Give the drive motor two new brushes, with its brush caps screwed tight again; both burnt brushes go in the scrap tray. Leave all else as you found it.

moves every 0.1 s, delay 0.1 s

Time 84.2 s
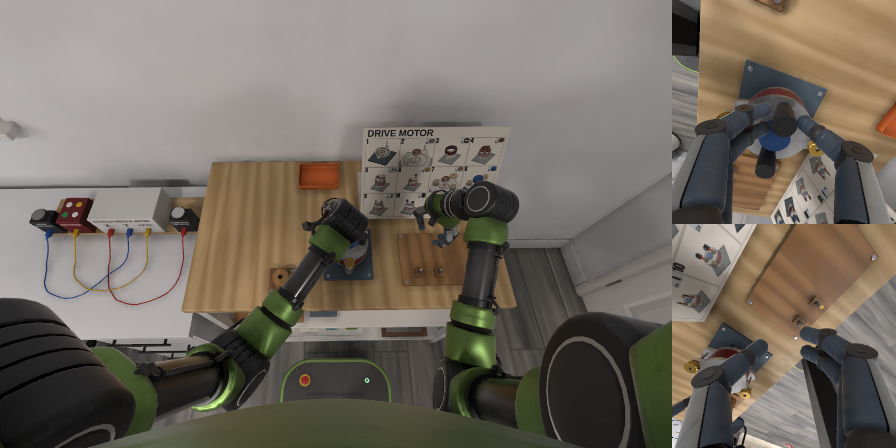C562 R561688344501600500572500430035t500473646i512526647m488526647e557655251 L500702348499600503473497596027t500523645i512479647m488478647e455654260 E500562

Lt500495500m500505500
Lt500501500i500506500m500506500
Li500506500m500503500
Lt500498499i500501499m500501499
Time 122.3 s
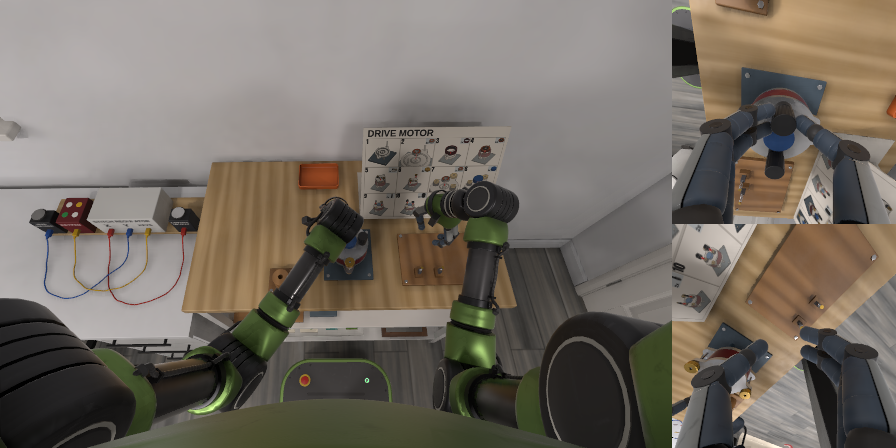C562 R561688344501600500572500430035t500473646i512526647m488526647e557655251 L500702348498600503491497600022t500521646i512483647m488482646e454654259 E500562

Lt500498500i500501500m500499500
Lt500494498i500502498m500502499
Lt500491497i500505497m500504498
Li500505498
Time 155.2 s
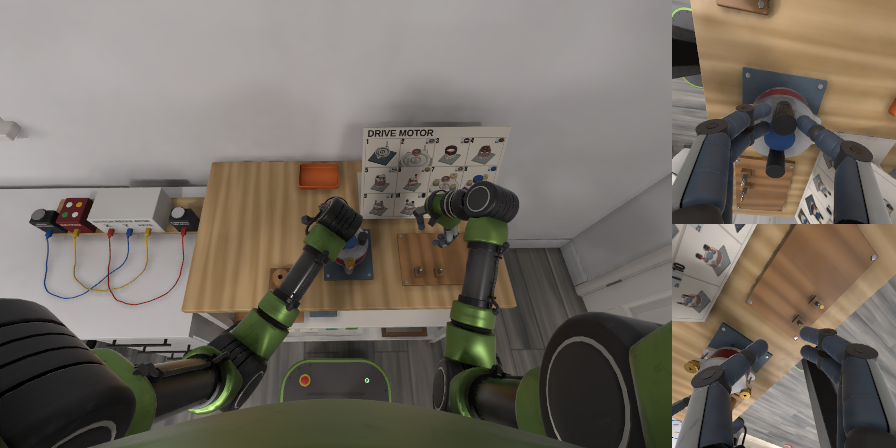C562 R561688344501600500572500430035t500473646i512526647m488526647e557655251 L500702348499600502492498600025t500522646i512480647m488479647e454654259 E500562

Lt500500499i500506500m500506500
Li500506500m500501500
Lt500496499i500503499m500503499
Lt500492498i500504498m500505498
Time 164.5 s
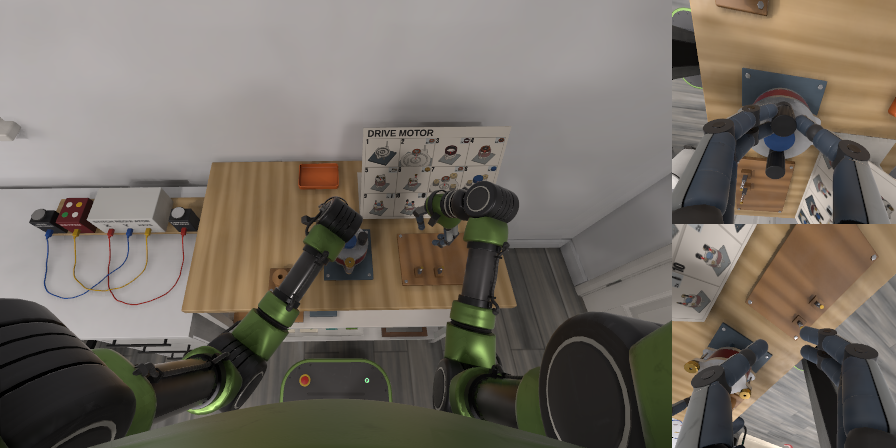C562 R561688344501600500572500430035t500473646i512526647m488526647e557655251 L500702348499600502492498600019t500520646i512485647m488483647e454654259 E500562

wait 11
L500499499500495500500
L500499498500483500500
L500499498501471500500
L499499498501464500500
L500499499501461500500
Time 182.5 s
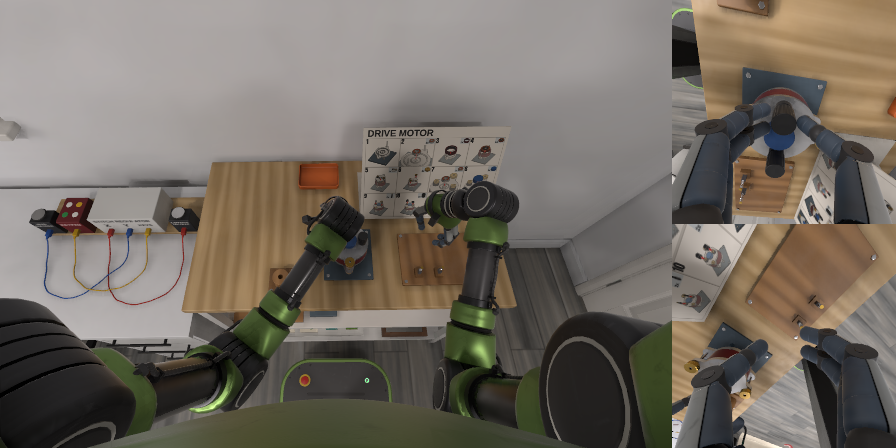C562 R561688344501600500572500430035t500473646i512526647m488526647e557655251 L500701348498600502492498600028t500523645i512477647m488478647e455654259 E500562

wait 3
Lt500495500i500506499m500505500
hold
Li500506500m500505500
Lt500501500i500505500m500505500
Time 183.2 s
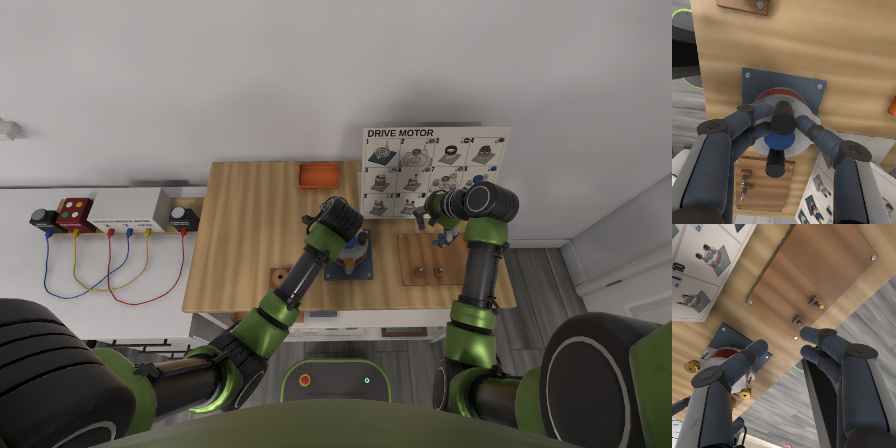C562 R561688344501600500572500430035t500473646i512526647m488526647e557655251 L500701348498600502492498600023t500521646i512481647m488481647e454654259 E500562

Li500502500m500505500
Lt500496499i500502499m500502499
Lt500492498i500504498m500504498
Lt500489496i500506497m500506497
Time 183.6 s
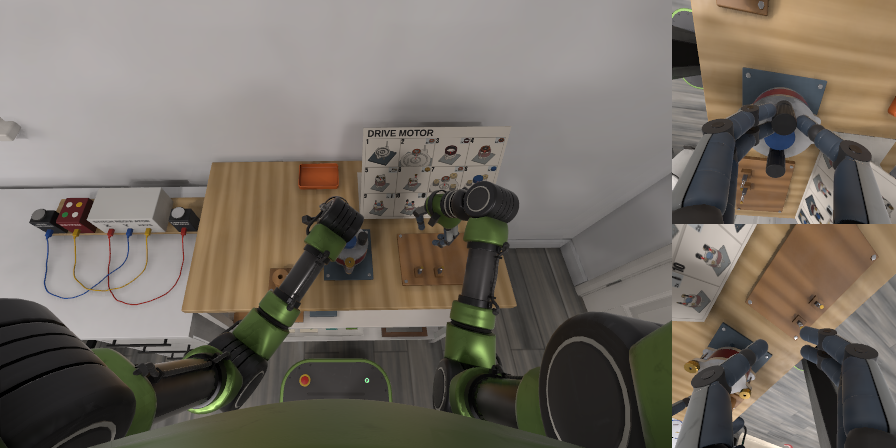C562 R561688344501600500572500430035t500473646i512526647m488526647e557655251 L500701348498600502492498600021t500521646i512484647m488484647e454654259 E500562

Li500506498
hold
Lt500491497
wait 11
L500499499
hold
hold
hold
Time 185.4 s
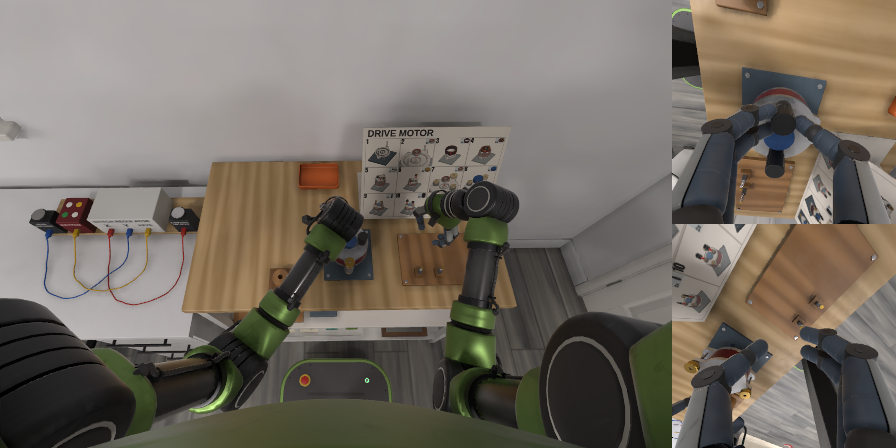C562 R561688344501600500572500430035t500473646i512526647m488526647e557655251 L500702348498600502492498600019t500519645i512484646m488484646e455654259 E500562

L500499499500496500500
L499499499500485500500
L499499499500472500500
L500499499501464500500
L500499499501461500500
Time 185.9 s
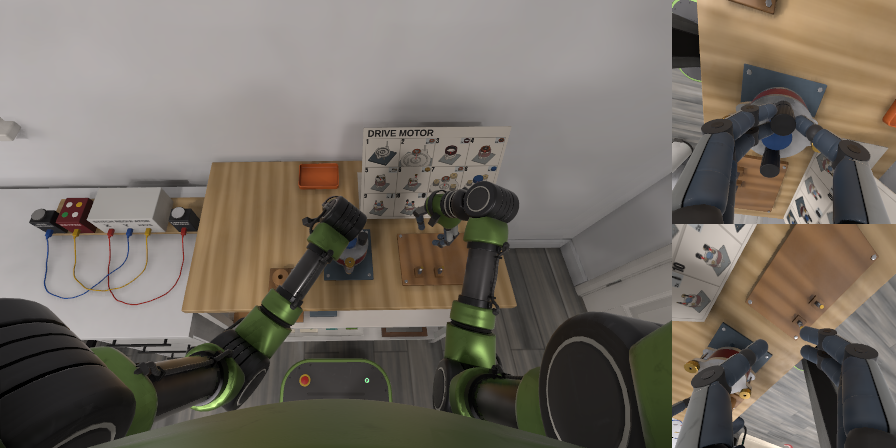C562 R561688344501600500572500430035t500473646i512526647m488526647e557655251 L500702348498600501478498598018t500519645i512484646m488484646e456654261 E500562

L500499499501460500500
L499499499500460500500
L499499499500460500500
L499499499500460500500
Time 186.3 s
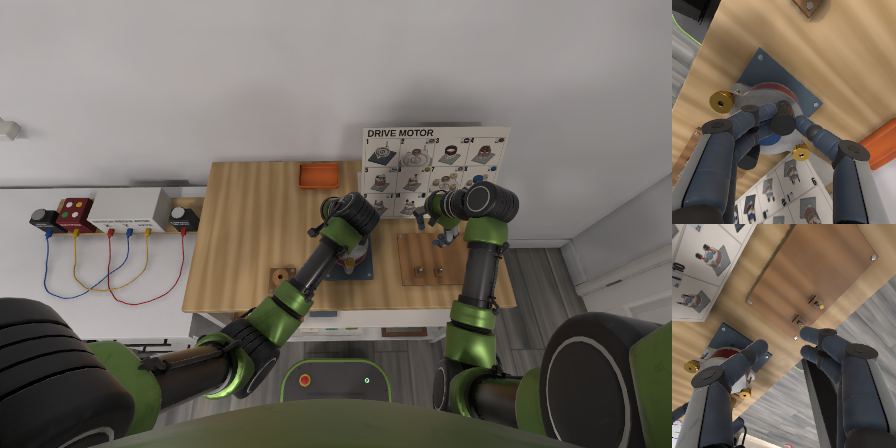C562 R561688344501600500572500430035t500473646i512526647m488526647e557655251 L500701348498600501433498574018t500519645i512484646m488483646e461652267 E500562

L500499499501463500500
L500499499501475500500
hold
L499499499
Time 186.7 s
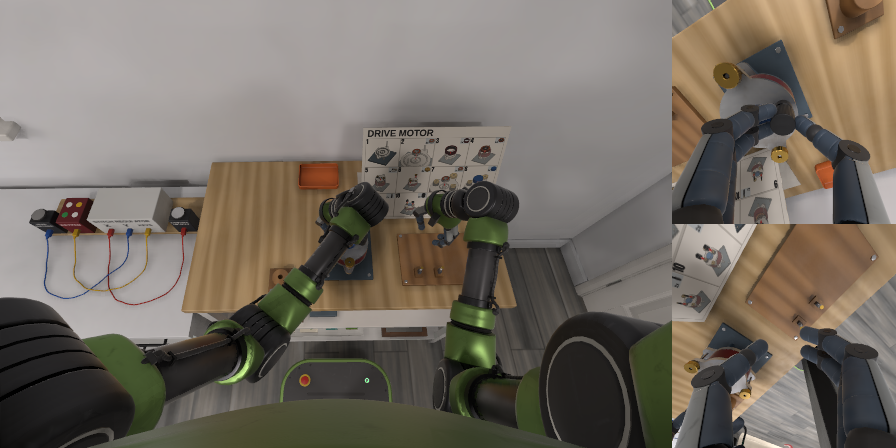C562 R561688344501600500572500430035t500473646i512526647m488526647e557655250 L500701348498600501411497546018t500519645i512484646m488484646e464650271 E500562

hold
hold
hold
hold
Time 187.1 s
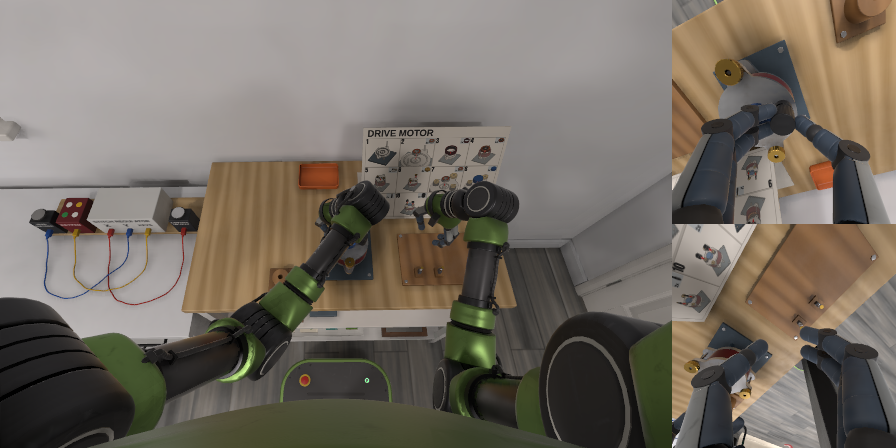C562 R561688344501600500572500430035t500473646i512526647m488526647e557655251 L500701348498600501410497543018t500519645i512484646m488483646e465650272 E500562

L499498499
hold
hold
L499498498
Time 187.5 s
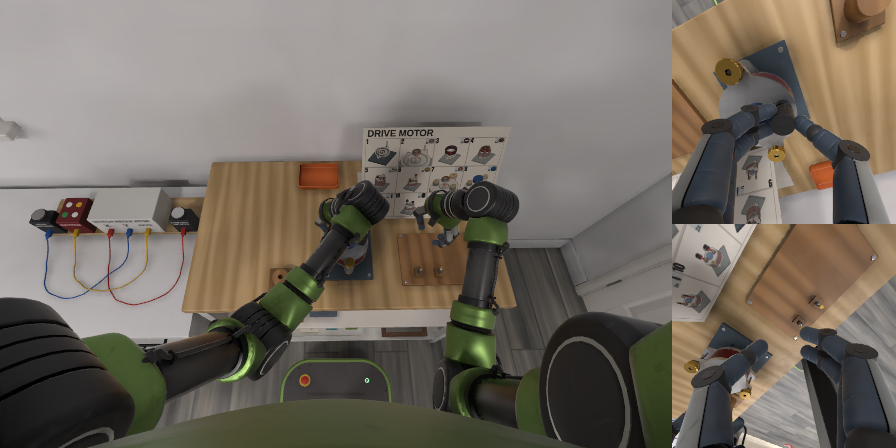C562 R561688344501600500572500430035t500473646i512526647m488526647e557655251 L500701348498600501410497543018t500519645i512484646m488483646e465650272 E500562

hold
L499498499
hold
L499498499
L499498499
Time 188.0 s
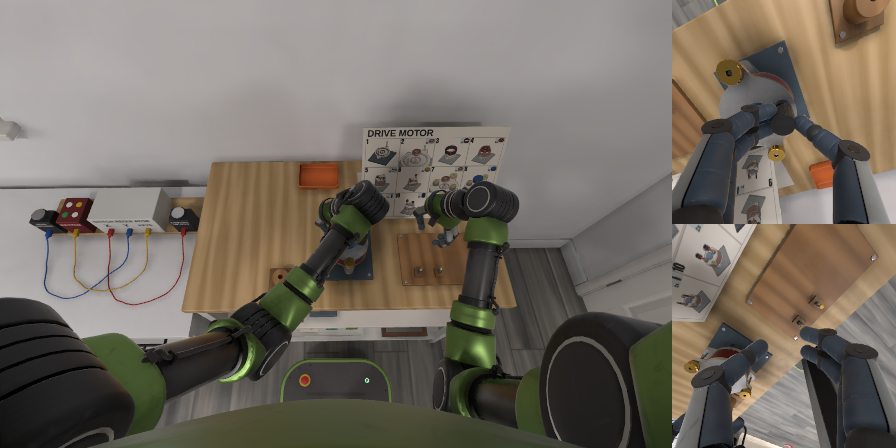C562 R561688344501600500572500430035t500473646i512526647m488526647e557655251 L500701348498600501410497543018t500519645i512484646m488483646e465650272 E500562

hold
L499498499
hold
hold
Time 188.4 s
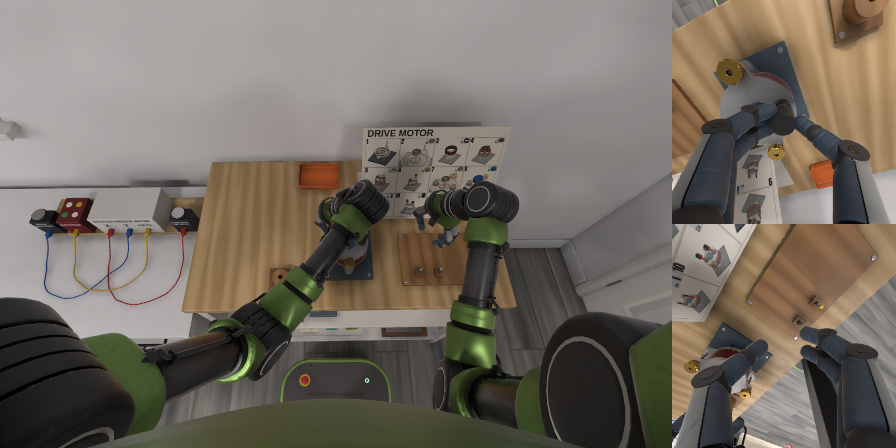C562 R561688344501600500572500430035t500473646i512526647m488526647e557655251 L500700348498600501410497543018t500519645i512484646m488483646e465650272 E500562

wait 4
L500499499t500489496i500509497m500509497
L500497499t500479491i500516493m500516493
L500494499t500470484i500524489m500524489
L500491498
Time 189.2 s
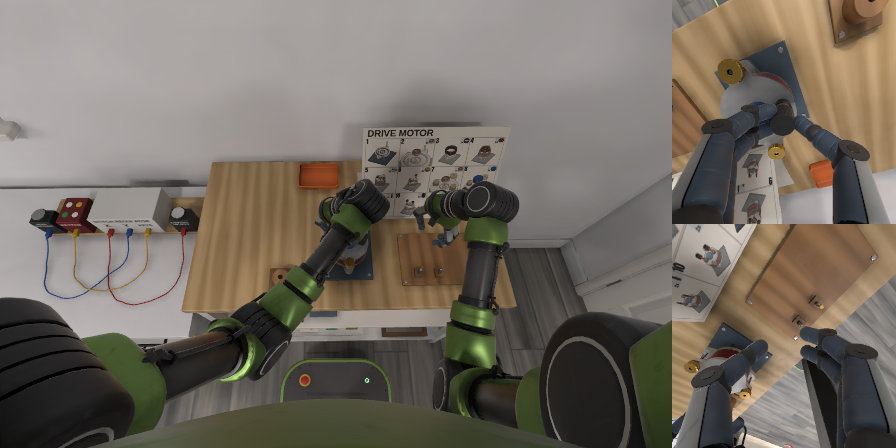C562 R561688344501600500572500430035t500473646i512526647m488526647e557655251 L500699348498600501410497543017t500517644i512484646m488484646e465650272 E500562

L499488498i500524489m500524489
L499485498
L499484499m500525489
L500484499
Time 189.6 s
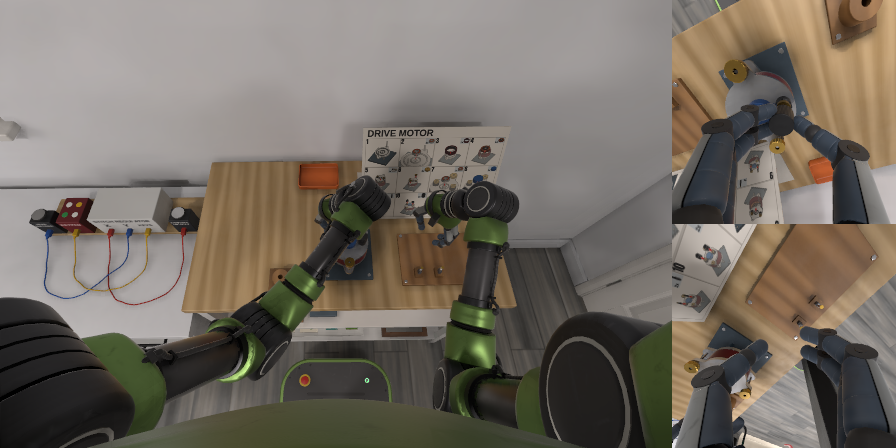C562 R561688344501600500572500430035t500473646i512526647m488526647e557655251 L500696348498600501410497543016t500517644i512484646m488484646e465650272 E500562

L500485499
L499488499
L498491499500501500500
L495493499500503500500
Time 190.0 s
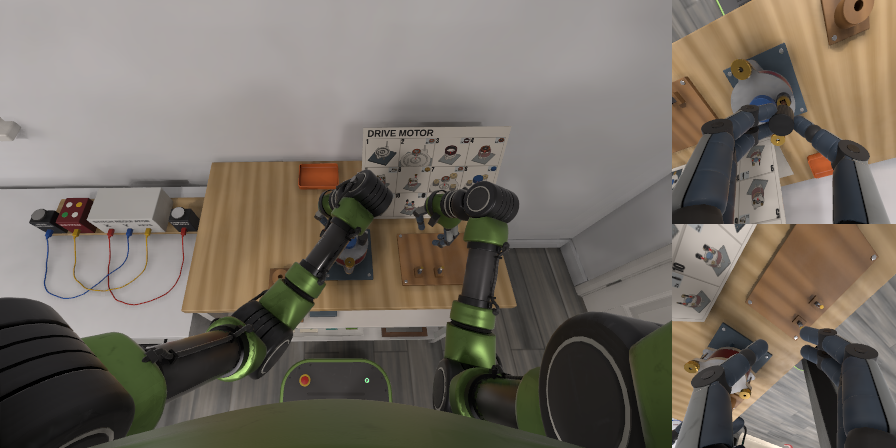C562 R561688344501600500572500430035t500473646i512526647m488526647e557655251 L500691348498600501410497543016t500517644i512484646m488484646e465650272 E500562

L491493499500506499500
L486492499500510499500
L480492499500514499500
L474494499500518500500
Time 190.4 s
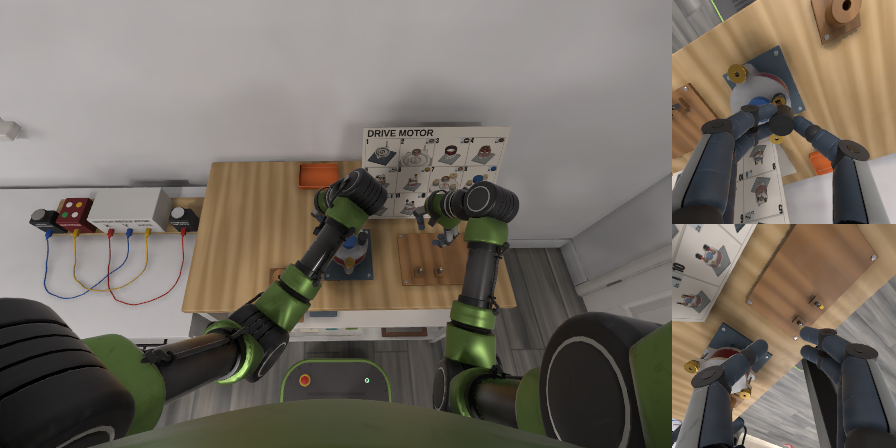C562 R561688344501600500572500430035t500473646i512526647m488526647e557655251 L498689348499600501413498550016t500517644i512484646m488484646e464650271 E500562

L469497499500520500500
L467499498500521500500t500473486i500525488m500525488
L466500498500521500500
L465500498501521500500
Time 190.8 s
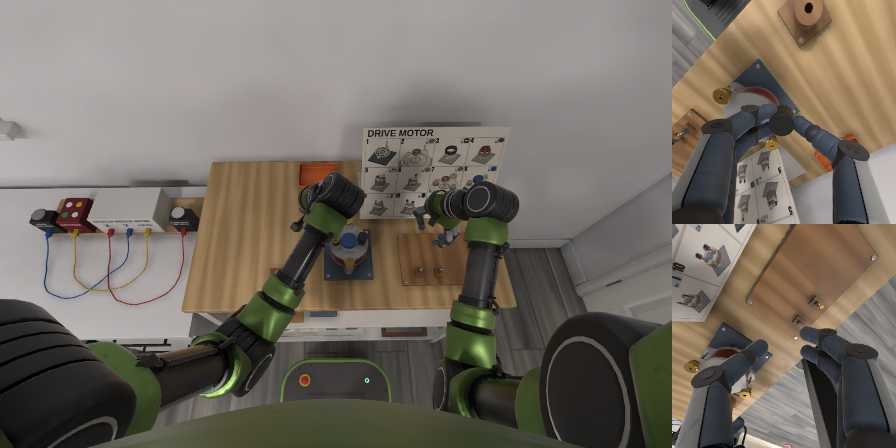C562 R561688344501600500572500430035t500473646i512526647m488526647e557655251 L486688348499600501429499571016t500517644i512484646m488484646e456653264 E500562

L464500498501521500500
L463500497501521500500
L461500497500521500500
L460500497500522500500
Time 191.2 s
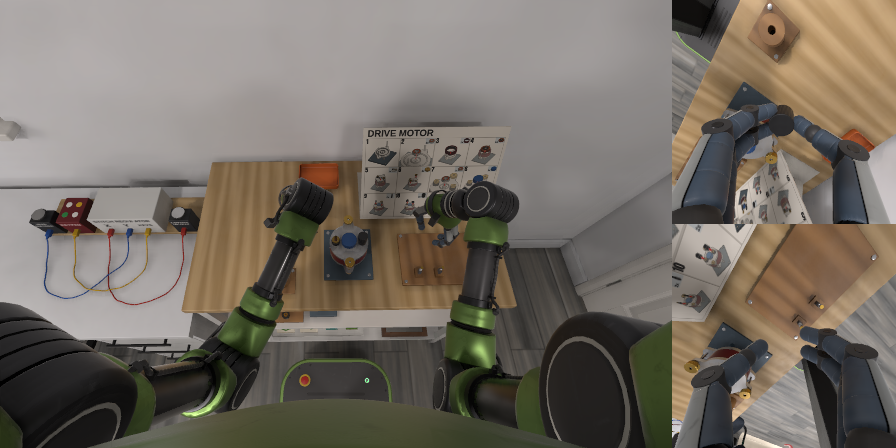C562 R561688344501600500572500430035t500473646i512526647m488526647e557655251 L476688347499600501446499584016t500517644i512484646m488484646e451655258 E500562

L459499498500522500500
L458498498501521500500
L462499497501518500500
L468499497501515500500
